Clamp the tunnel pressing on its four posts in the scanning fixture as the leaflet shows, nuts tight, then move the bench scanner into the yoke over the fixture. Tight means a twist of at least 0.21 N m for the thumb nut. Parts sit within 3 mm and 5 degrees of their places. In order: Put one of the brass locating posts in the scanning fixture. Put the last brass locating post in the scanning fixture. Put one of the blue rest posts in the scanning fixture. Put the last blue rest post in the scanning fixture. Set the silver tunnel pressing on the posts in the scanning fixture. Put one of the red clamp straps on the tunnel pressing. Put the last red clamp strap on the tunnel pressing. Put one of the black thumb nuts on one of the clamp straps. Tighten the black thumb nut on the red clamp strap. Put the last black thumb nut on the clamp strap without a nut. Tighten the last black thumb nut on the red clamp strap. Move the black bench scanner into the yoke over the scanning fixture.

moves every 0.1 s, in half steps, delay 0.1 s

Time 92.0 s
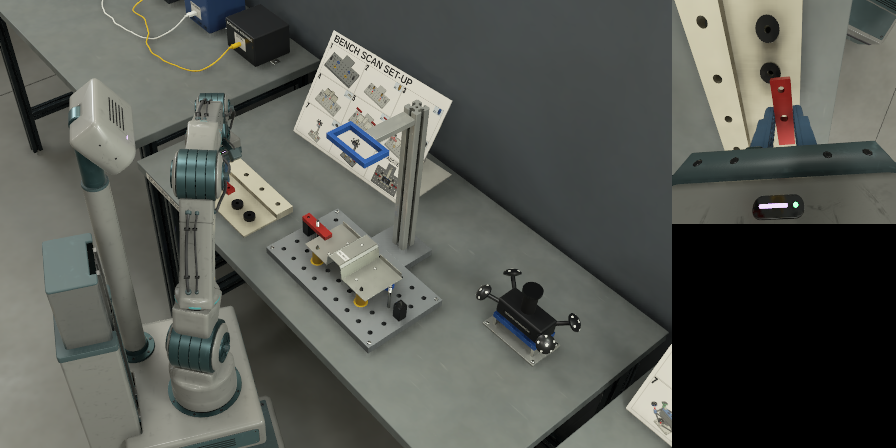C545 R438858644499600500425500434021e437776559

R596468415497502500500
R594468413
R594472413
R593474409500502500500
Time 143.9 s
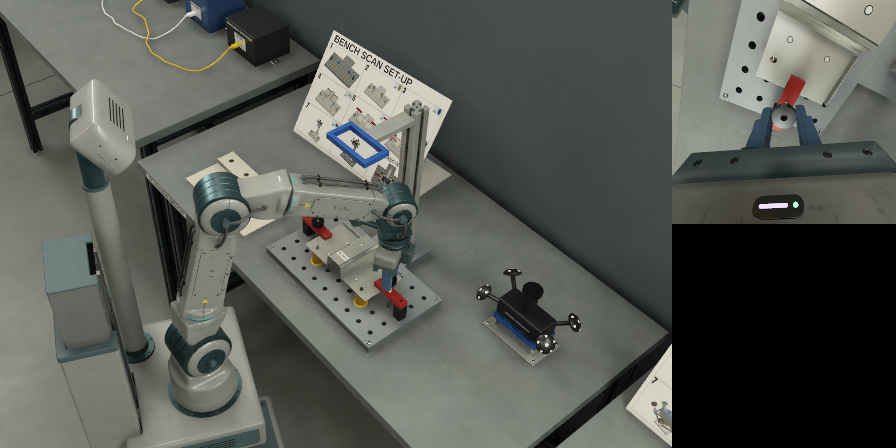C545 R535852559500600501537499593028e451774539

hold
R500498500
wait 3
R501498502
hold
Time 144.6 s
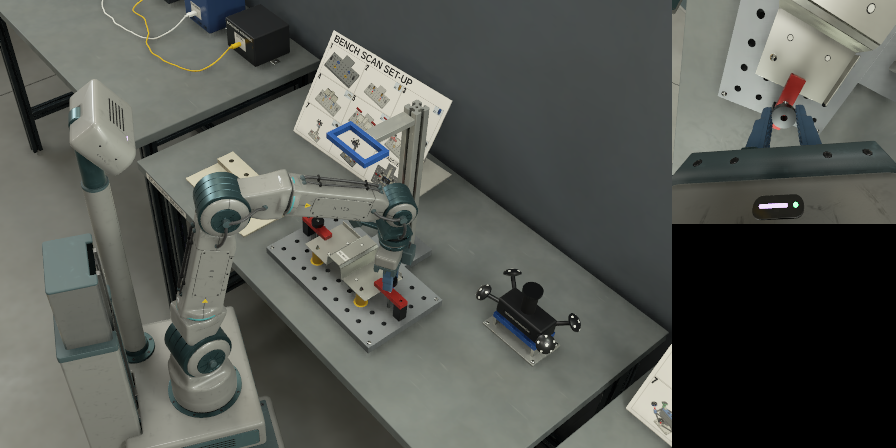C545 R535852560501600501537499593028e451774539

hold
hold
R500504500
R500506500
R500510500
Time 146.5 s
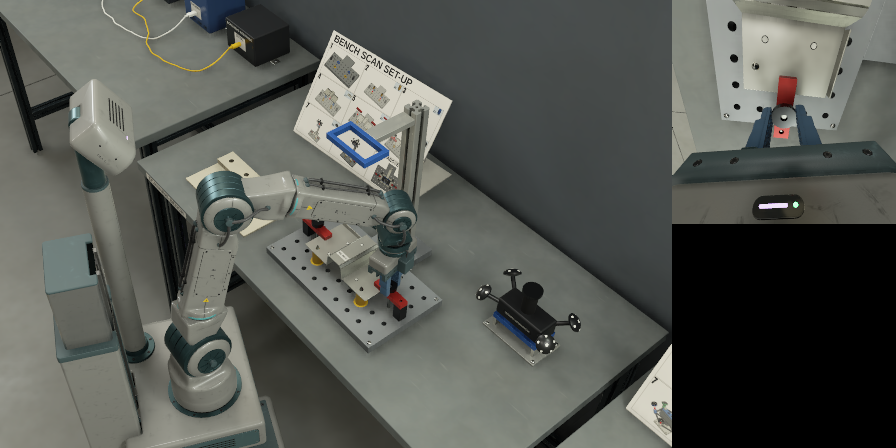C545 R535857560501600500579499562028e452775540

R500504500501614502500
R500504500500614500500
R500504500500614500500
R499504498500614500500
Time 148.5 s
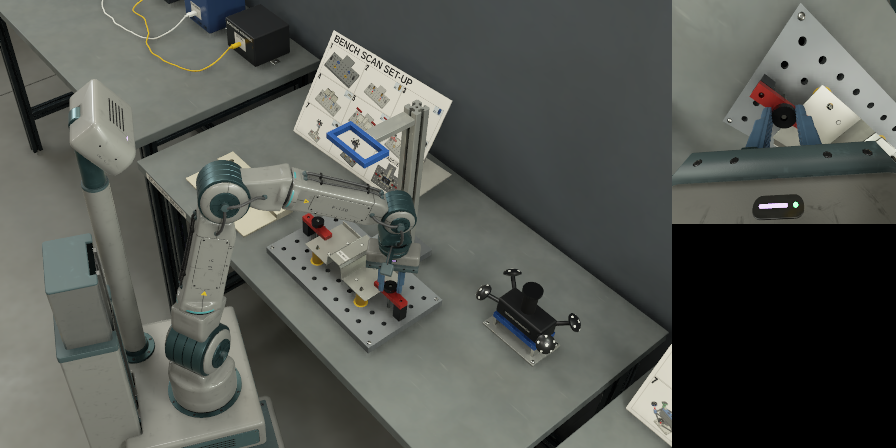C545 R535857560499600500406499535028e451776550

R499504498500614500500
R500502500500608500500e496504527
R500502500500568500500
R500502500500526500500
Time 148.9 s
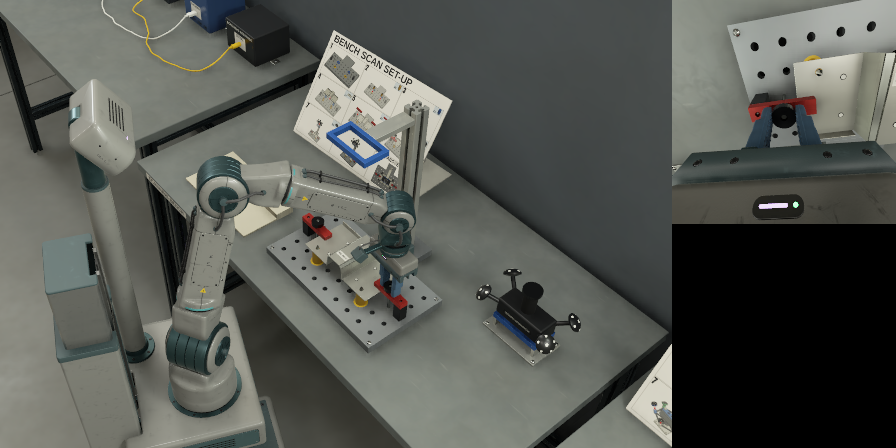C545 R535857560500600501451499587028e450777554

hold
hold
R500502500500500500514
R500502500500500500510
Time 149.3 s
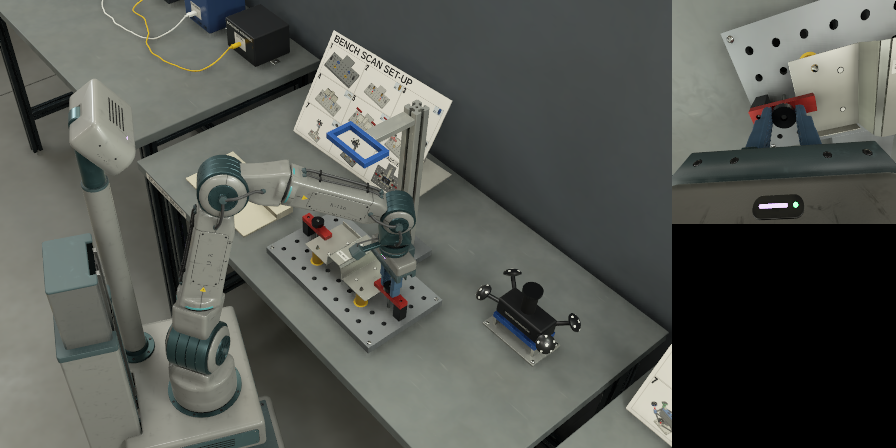C545 R535857560500600501453499588034e450777554

hold
hold
R500500500500492500500
R500500500500452500500
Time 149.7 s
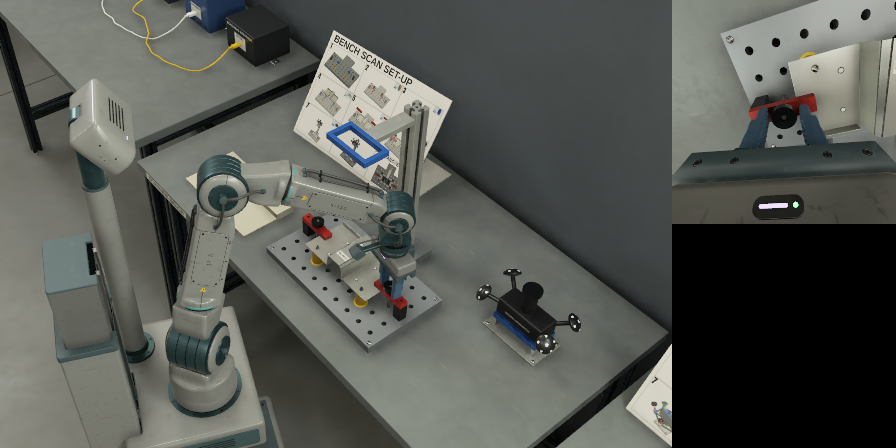C545 R535857560500600501451499587038e450777554

R500500500500408500500
R502500499500386500500
R500500500500382500500
R500500500500382500500
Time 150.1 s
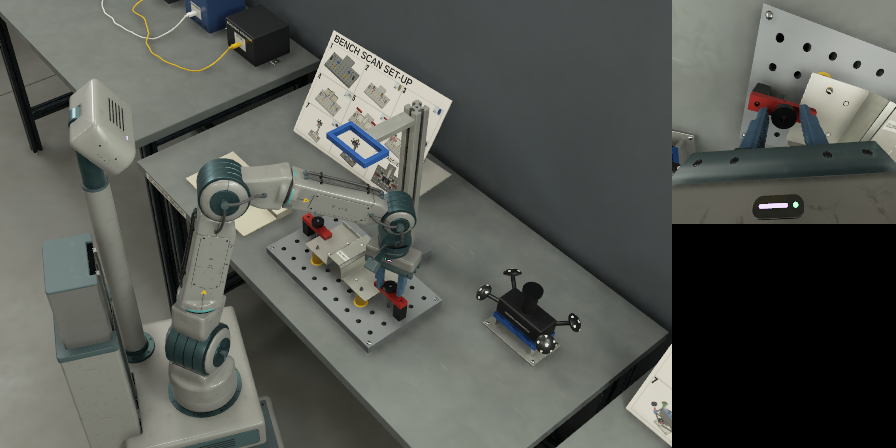C545 R535857560499600500404499530038e451776550

R500498500500382500500
R502500499500382500500
R500500500501382502500
R500500500501382502500
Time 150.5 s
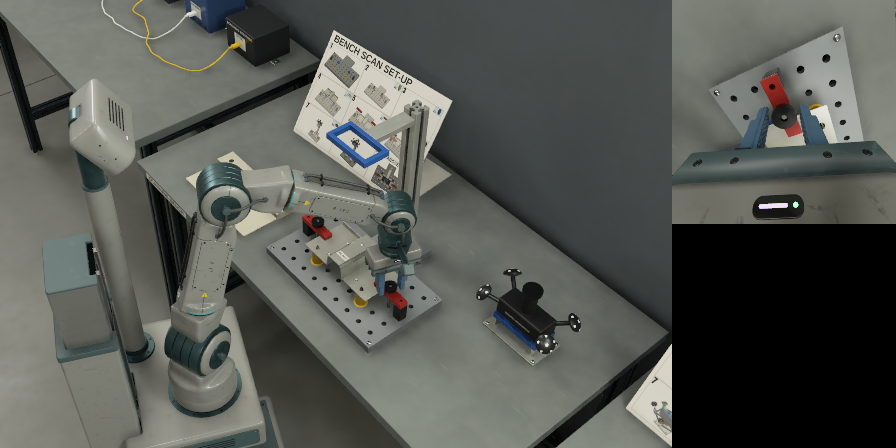C545 R535857560499600500416499446038e451775546

R500500500500382500500
R500500500500380500500
R500500500500380500500
R500500500500382500500e499500498
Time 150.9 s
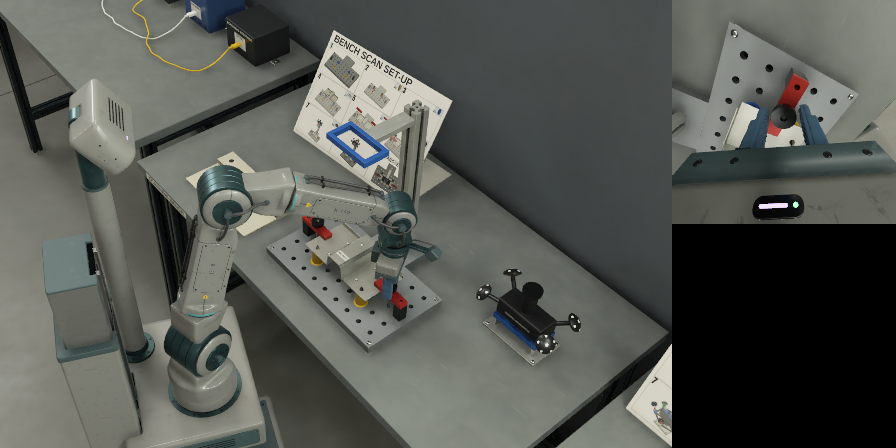C545 R535857560500600499488499401038e452775544

R499500498500382500500
R498500501500382500500
R502500499500382500500
R500500500500382500500
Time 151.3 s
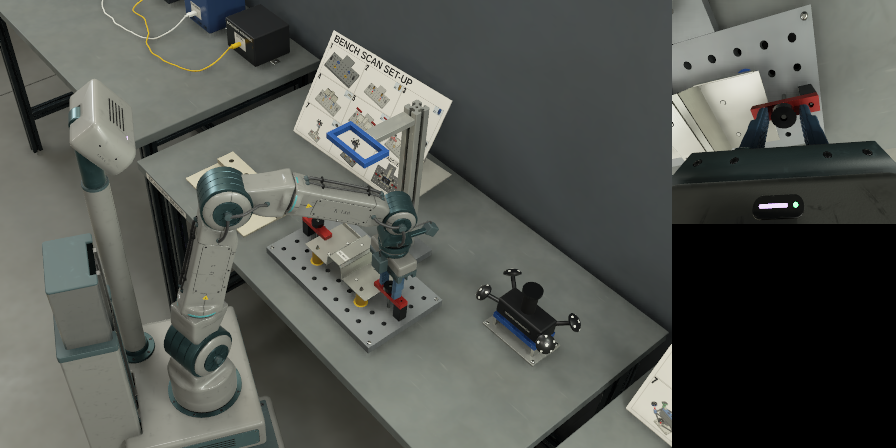C545 R535857560500600499568499427038e452775543

R500500500500382500500
R500498500500382500500
R500498500500382500500
R500500500500380500500
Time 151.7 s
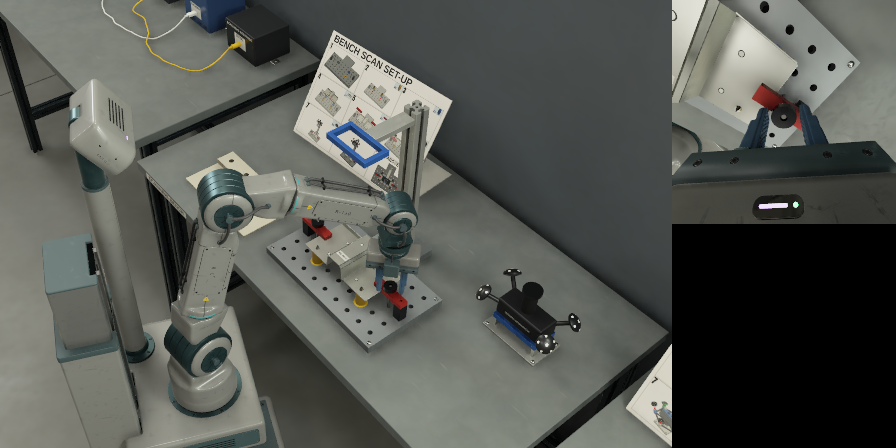C545 R535857560500600500600500505038e453775542

R499500498500380500500
R500500500500382500500
R500498500502390499500
R500500500502430499500
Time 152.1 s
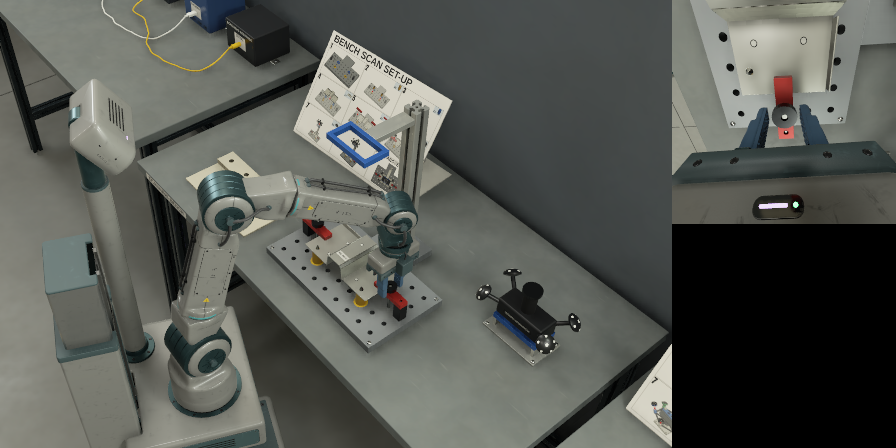C545 R535857560500600501562499578038e453775540

R500500500500474500500
hold
R500500500
R499500498500500500462
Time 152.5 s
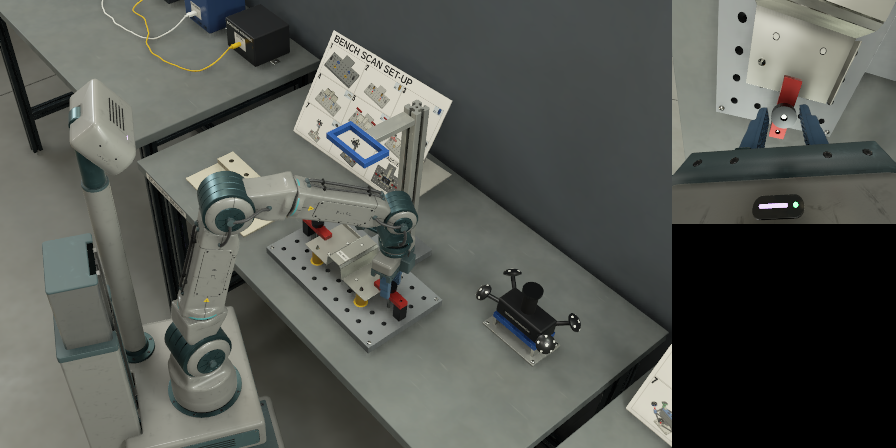C545 R535857560500600501552499585038e453775540

hold
hold
hold
R499500498500510500500
R500500500500550500500
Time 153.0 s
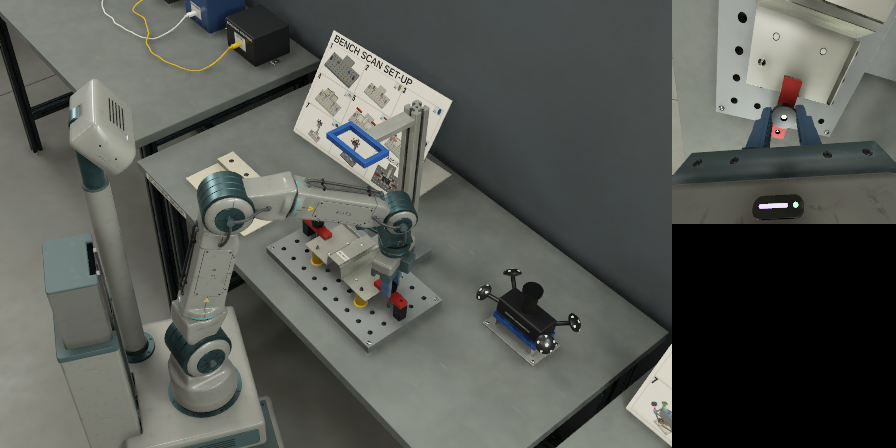C545 R535857560501600501553499585028e453775540

R500500500500592500500
R500500500500614500500e496502511
R500500500500618500500
R500500500500620500500
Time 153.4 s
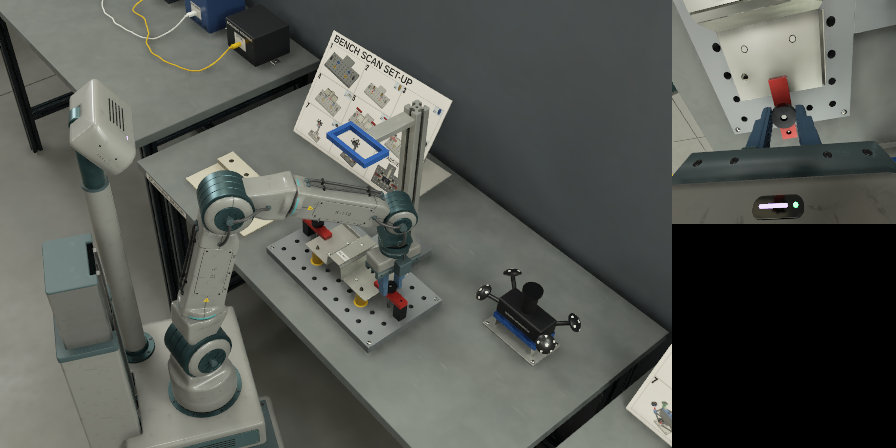C545 R535857560501600500594499534028e452775542

R500500500500620500500
R500500500500620500500
R500500500500620500500
R500500500500618500500
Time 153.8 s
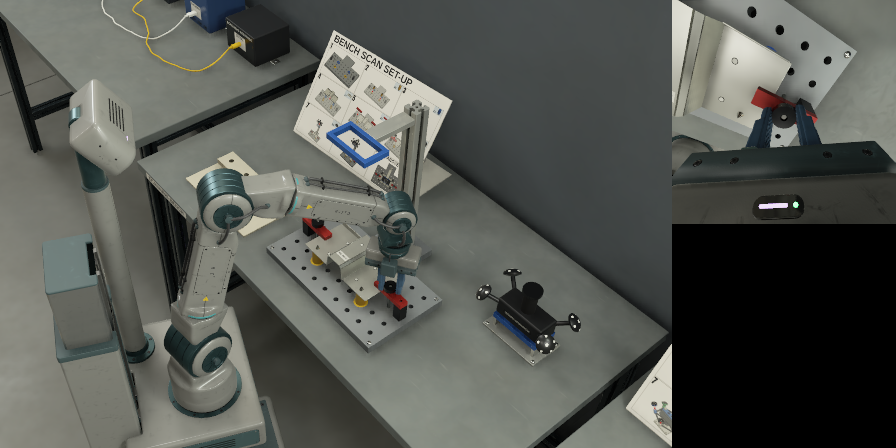C545 R535857560501600500586499449028e452775543

R500500500500618500500
R500500500500620500500
R500500500500620500500e497500513
R500500500500618500500
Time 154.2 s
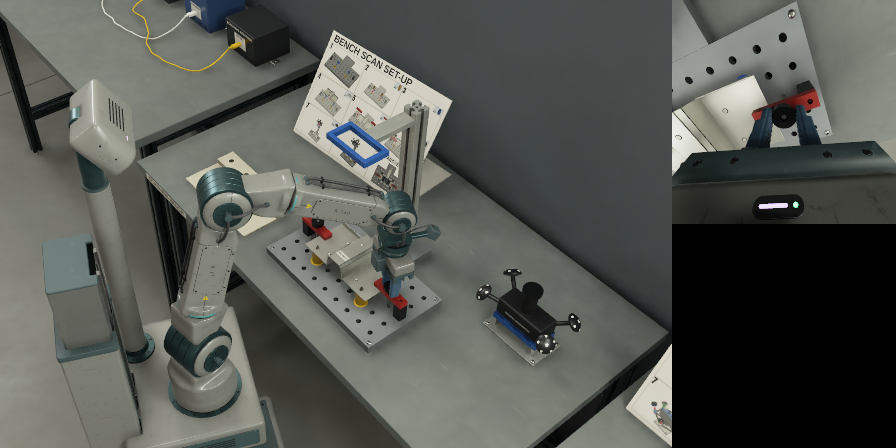C545 R535857560500600499516499401028e452775544

R500500500500618500500
R500500500500620500500
R500500500500620500500
R500500500500620500500
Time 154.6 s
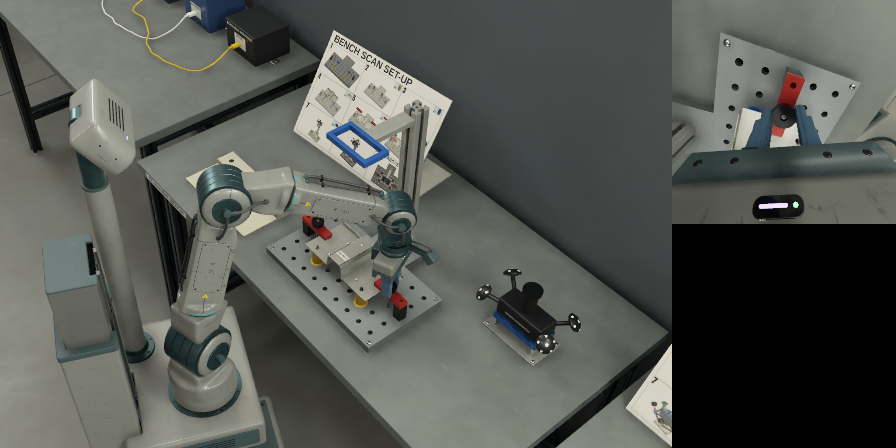C545 R535857560499600499434499425028e451775546

R499500498500618500500e497502515
R499500498500618500500
R499500498500620500500
R499500498500620500500
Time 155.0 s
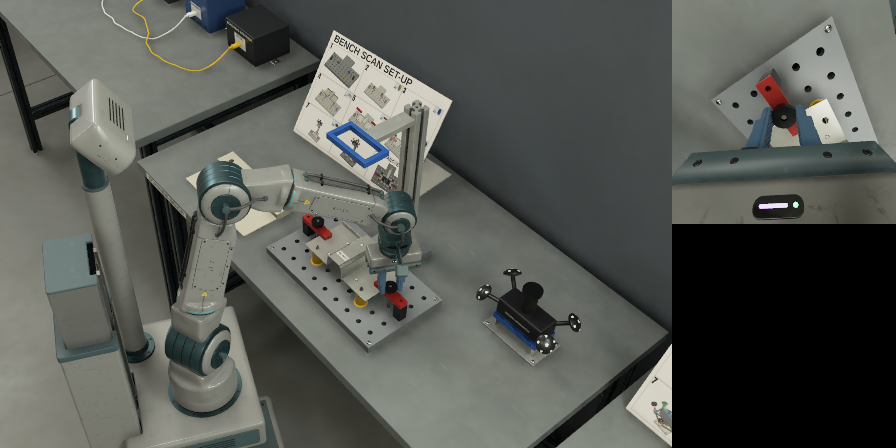C545 R535857560499600500400499502028e451776549

R500500500500618500500
R499500498500618500500
R499500498500612500500e495506525
R499500498500572500500
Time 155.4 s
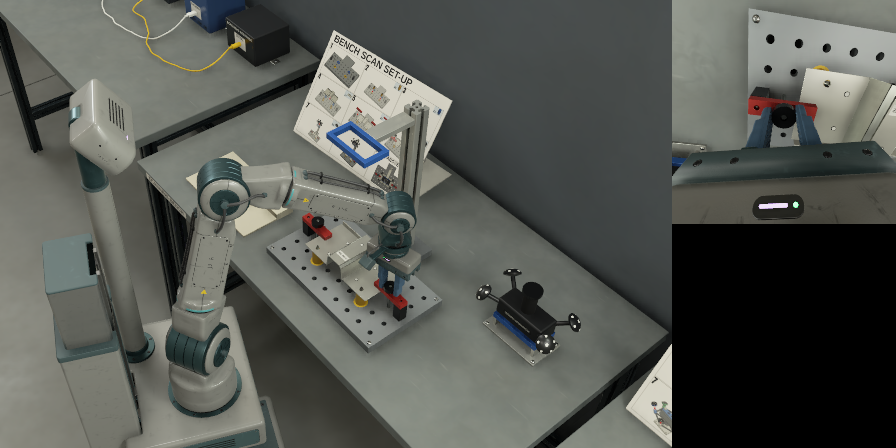C545 R535857560500600501437499578028e450777553

hold
R499500498500504500500
hold
hold
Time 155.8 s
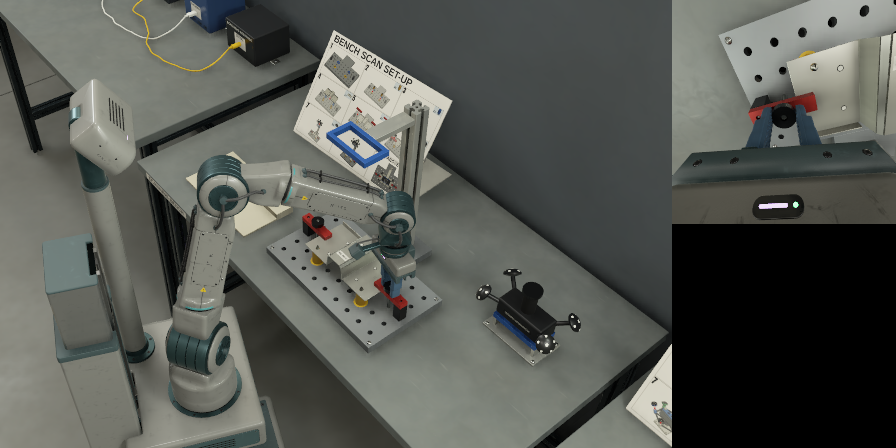C545 R535857560500600501455499589028e450777554

R499500498500500500514
R499500498500500500510
R500500500500490500500
R501500502500450500500
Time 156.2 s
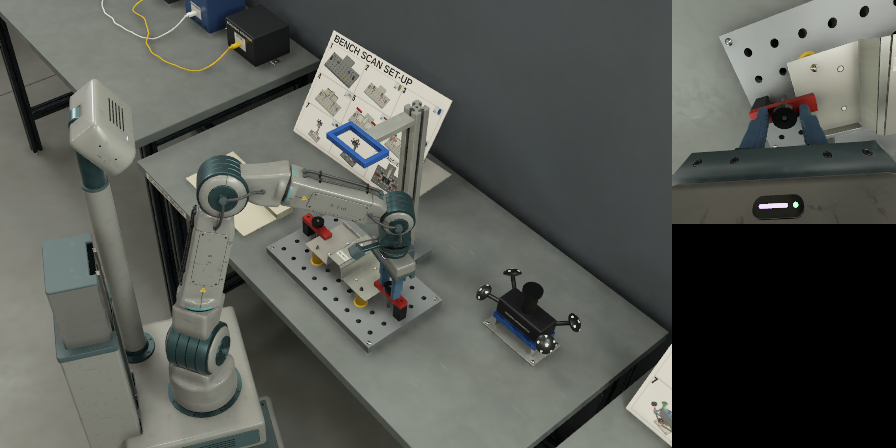C545 R535857560500600501453499588038e450777554

R500498500500408500500
R500498500500386500500
R500500500500382500500
R500500500500382500500
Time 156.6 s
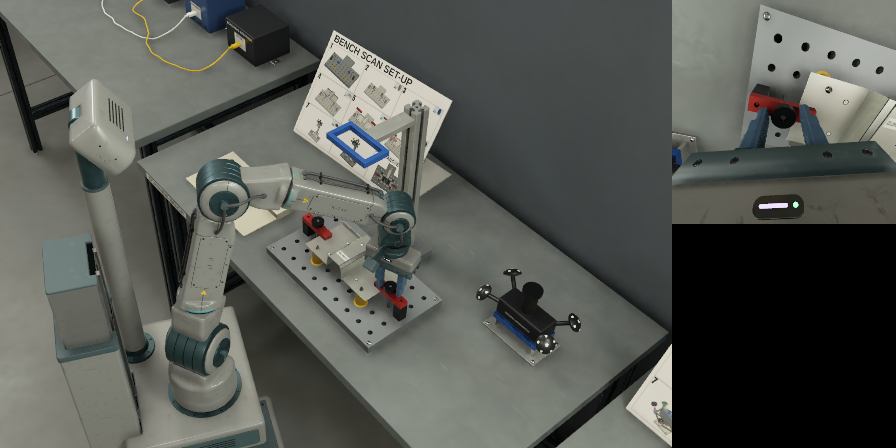C545 R535857560499600500405499532038e451776550

R500500500500382500500
R500500500500380500500
R500500500500380500500
R499498498500382500500
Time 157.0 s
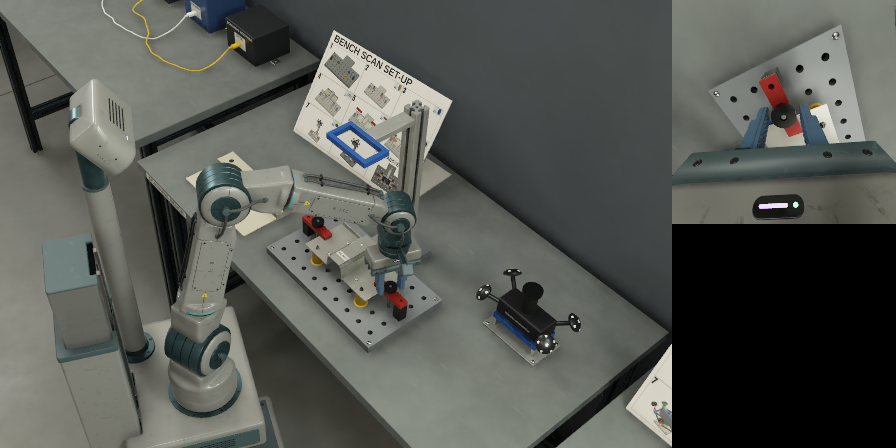C545 R535857560500600500415500448038e451775546

R500500500500382500500
R500500500500382500500
R500500500498382501500
R500500500498382501500
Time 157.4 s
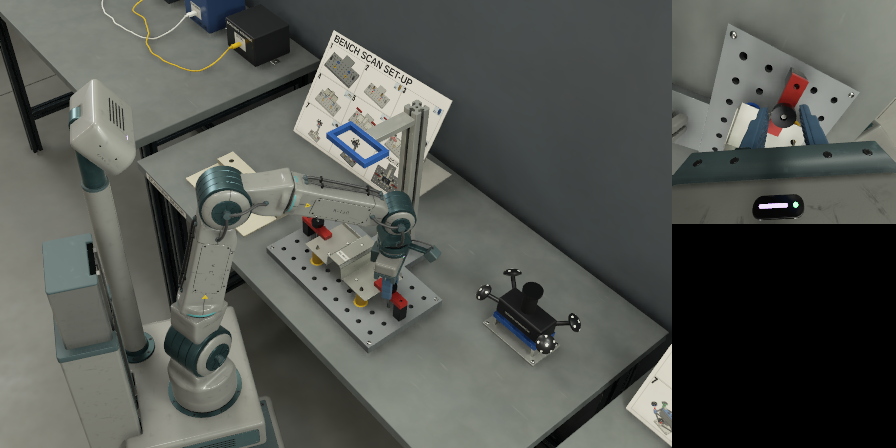C545 R535857560500600499485499401038e451775544

R500500500500382500500
R500498500500382500500
R500498500500382500500e501500502
R501500502500382500500
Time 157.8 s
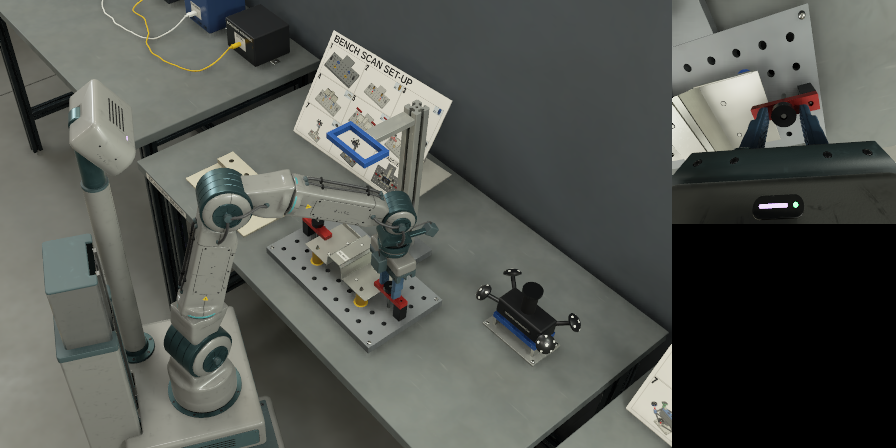C545 R535857560501600499566499425038e452775543

R500500500500380500500
R500500497500382500500
R500500500500382500500
R500500500500382500500
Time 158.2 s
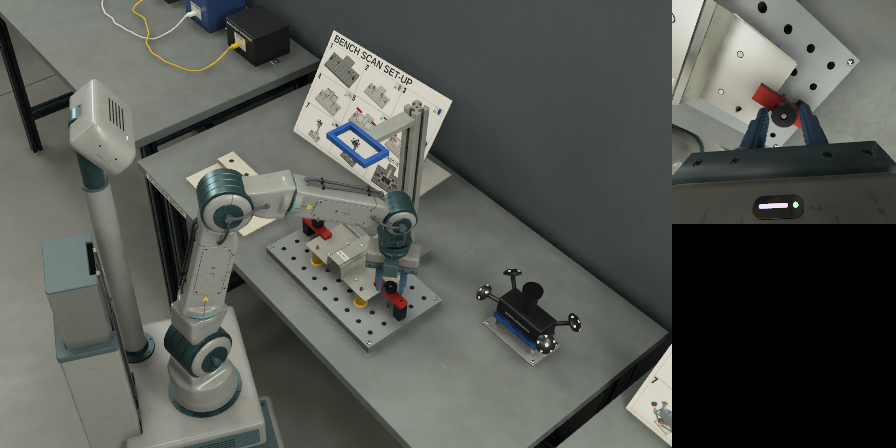C545 R535857560501600500600499502038e452775542

R500500500500380500500
R500500500500382500500
R500498500500390500500
R500498500500430500500
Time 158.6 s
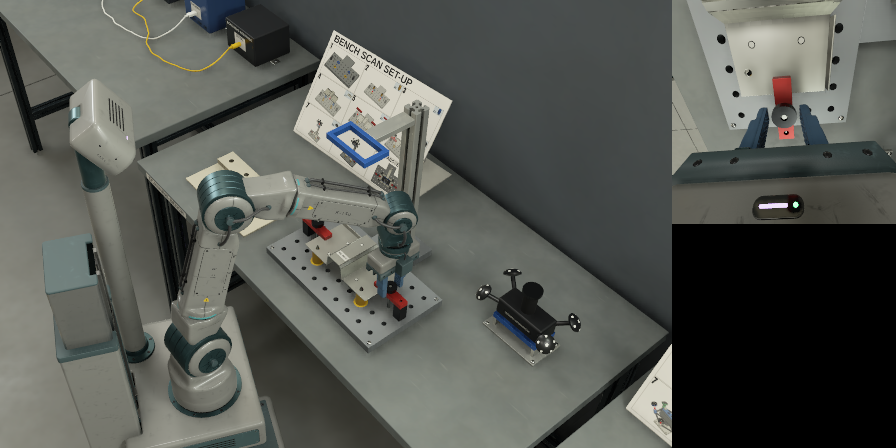C545 R535857560500600500564499577038e453775541

R500500500500474500500
hold
hold
R500500500500500500462
hold
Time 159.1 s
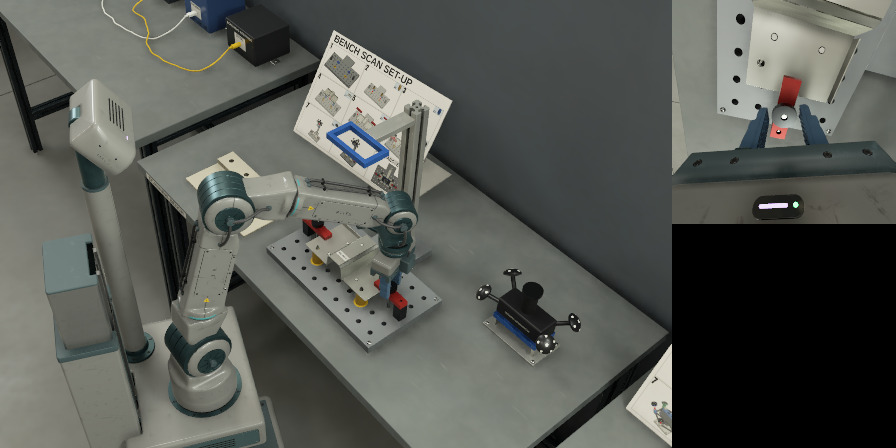C545 R535857560500600500555499584038e453775540

hold
hold
R499500498500508500500
R500500500500548500500
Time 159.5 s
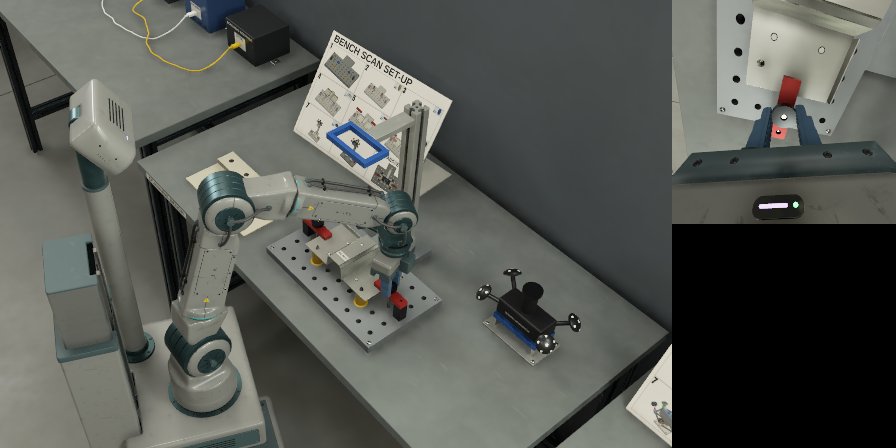C545 R535857560500600500555499584028e453775540

R500500500500592500500
R500500500500614500500
R500500500500618500500
R500500500500620500500e496500511
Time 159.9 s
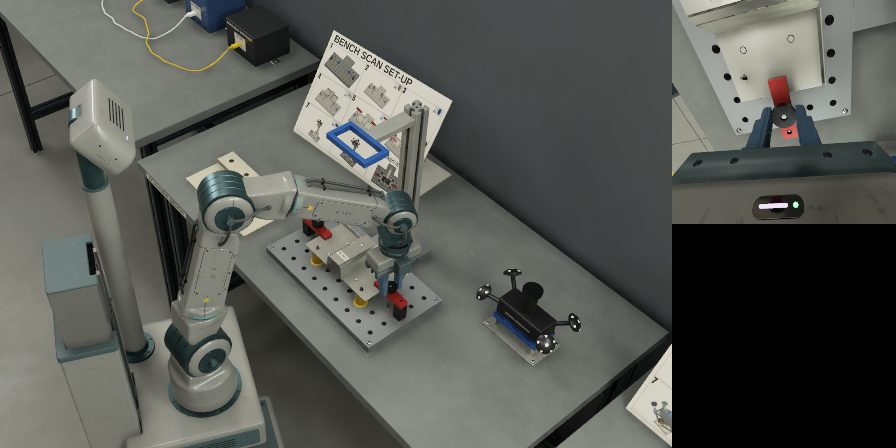C545 R535857560500600500595499532028e453775541

R500500500500620500500
R500500500500618500500
R500500500500618500500
R500500500500618500500
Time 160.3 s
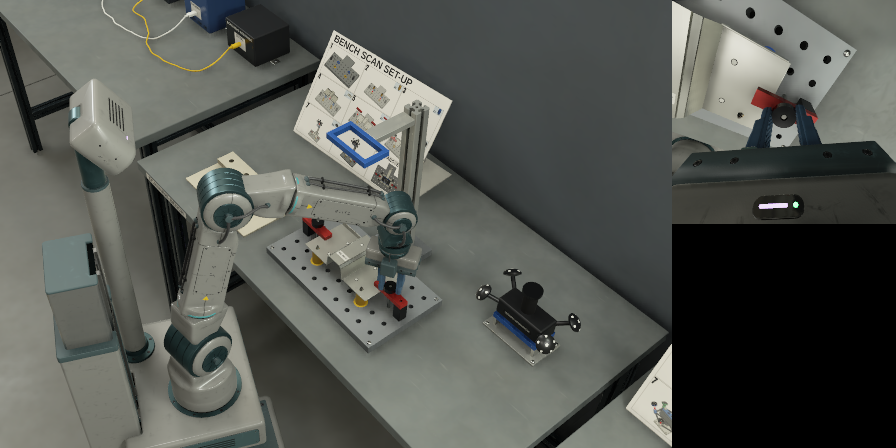C545 R535857560501600500585499448028e452775543

R500500500500618500500
R502500499500618500500
R502500499500620500500
R502500499500620500500
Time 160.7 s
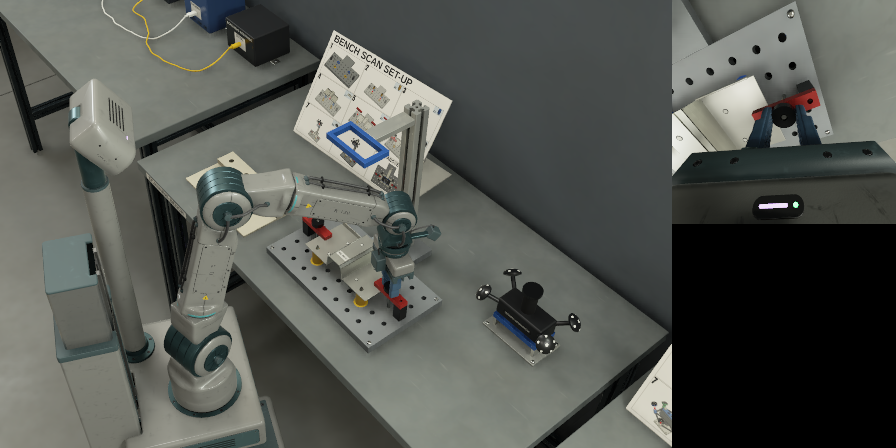C545 R535857560500600499515499401028e452775544

R502500499500618500500e497502515
R502500499500618500500
R502500499500618500500
R500500497500618500500
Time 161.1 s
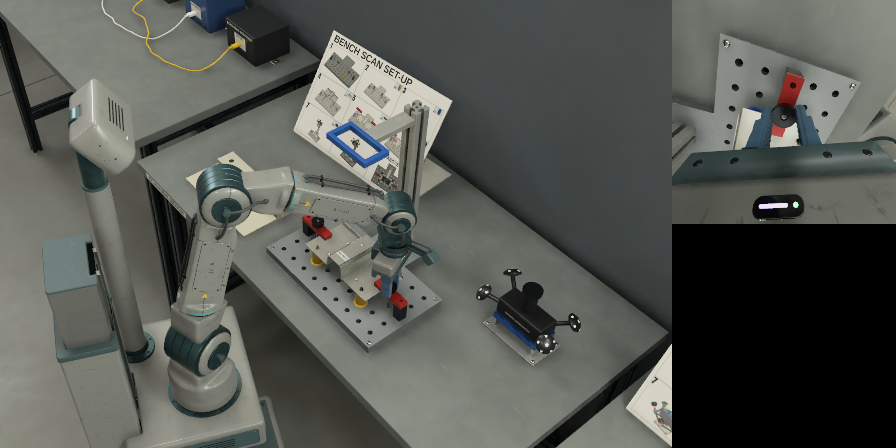C545 R535857560500600500434499425028e451775546

R500500497500620500500
R500500497500620500500
R499500498500618500500
R499500498500618500500e495504519
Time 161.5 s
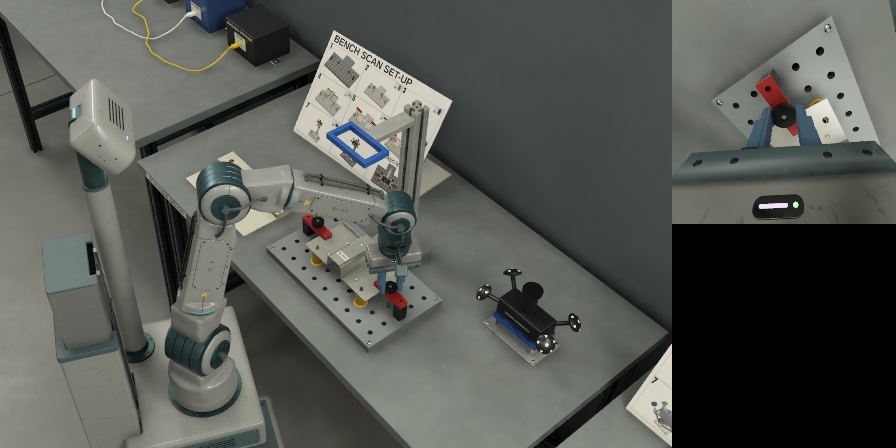C545 R535857560499600500400499502028e451776549

R499500498500620500500
R499500498500620500500
R499500498500610500500
R499500498500570500500
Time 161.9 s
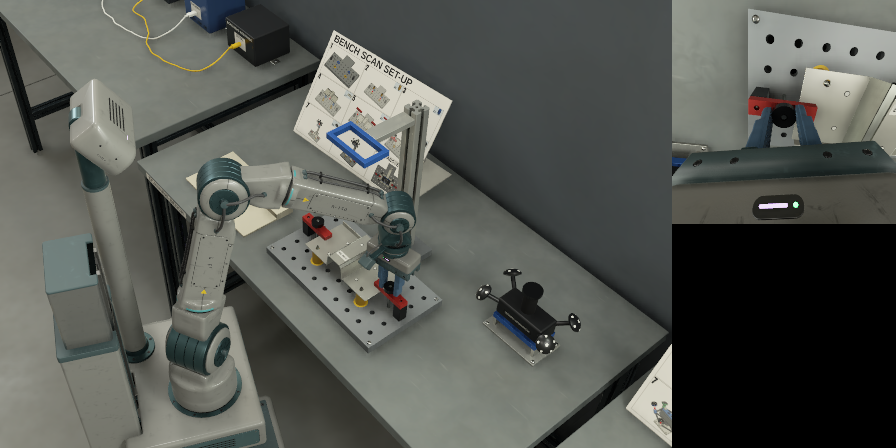C545 R535857560500600500437500578028e450777553

hold
R499500498500504500500
hold
R499500498500500500514
